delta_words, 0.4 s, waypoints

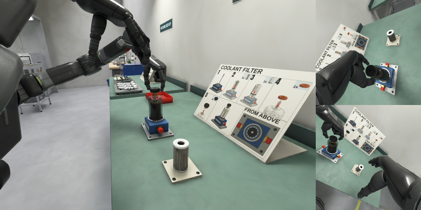R -91 13 370, 0 100 0, 96 0 29, 96, tips 15 -12 123, 21 106 124, 4 106 125, -13 107 122, -28 104 102. L -15 136 630, 0 100 1, -85 -1 52, 30, tips 15 -16 124, 15 -78 126, 6 -43 74, -10 -40 66, -21 -39 59. Camera 1183, -1 32 95, 100 3 0

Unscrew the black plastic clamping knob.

R right 0 L right 0 tipaway 0 close 8t500495500i500506500m500500500r500500500l500500500
